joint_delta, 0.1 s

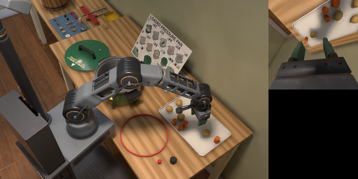R joints 46 42 78 2 55 -20, 457 -400 192, 8 -4 -100, 46 89 0, 56. Torso joints 543. Base. Camera -262 -660 1254, 46 44 -77, 69 -73 0

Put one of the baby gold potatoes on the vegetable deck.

R489625356492507565500 B500500500
